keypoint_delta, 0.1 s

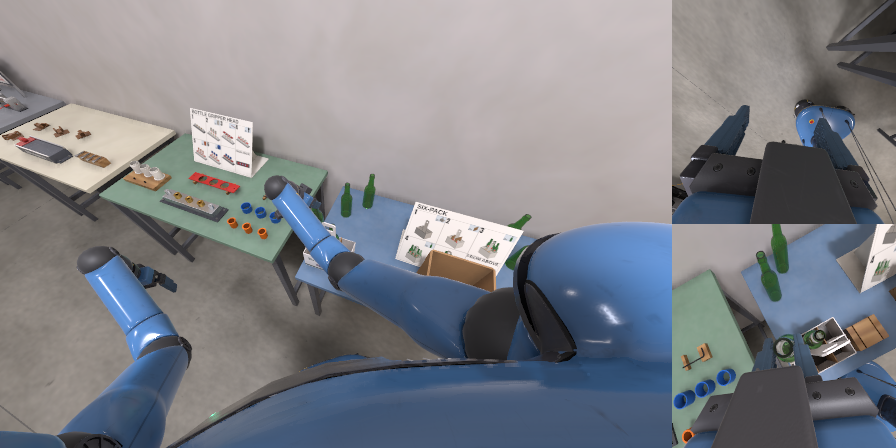R -85 647 578, 39 80 46, 76 0 -65, 28. L -599 735 261, 0 100 0, 96 0 28, 94. Base. Head -16 54. Camera 988, 0 80 59, 100 0 0

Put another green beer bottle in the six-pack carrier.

R500509495521499483479499518 L500500500 B500500500
